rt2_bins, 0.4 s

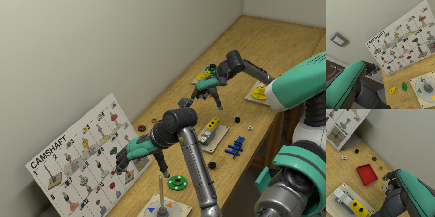R 526 -118 142, -1 -1 -100, 98 22 -1, 72, tips 15 -12 123, 16 105 124, 6 43 74, -10 40 66, -21 39 60. L 409 424 302, 0 0 -100, -97 -25 0, 96, tips 15 12 123, 21 -106 124, 4 -106 125, -13 -107 122, -28 -104 102. Base. Camera -103 1050 1059, 47 -67 -57, -83 -55 -4

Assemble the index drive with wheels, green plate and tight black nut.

0 124 191 128 128 128 165 65 128 128 128 128 128 128 128 128 128 128 128 128 128 128 128 127 133 128 128 128 129 0 128 128 128 128 128 128 128 128 128 128 128 128 128 128 128 128 128 128
